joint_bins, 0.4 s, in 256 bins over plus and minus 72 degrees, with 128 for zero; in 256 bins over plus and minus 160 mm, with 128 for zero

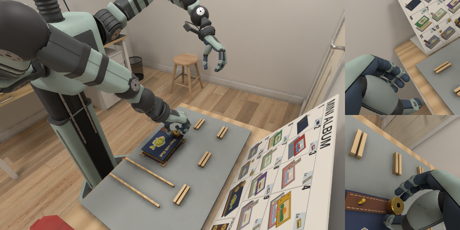R joints 122 14 34 111 10 10 -48, 484 -27 54, 0 -1 -100, 68 74 -1, 33, tips 12 16 104, 20 62 106, 5 62 105, -8 34 55. L joints 138 54 38 108 28 -11 -33, 534 209 193, -7 -42 -91, -99 16 0, 30, tips 13 -18 104, 18 -61 105, 3 -61 105, -11 -61 102. Torso joints 753. Base. Camera 709 -464 534, -37 68 -63, 91 41 -8

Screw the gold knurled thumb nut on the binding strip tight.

120 120 117 92 99 56 63 104 128 128 128 128 128 128 128 128 128 128 128 128 128 128 128 128 128 128 128 96 128 128 128 128 128 128 128 128 128 128 128 128 128 128 128 128
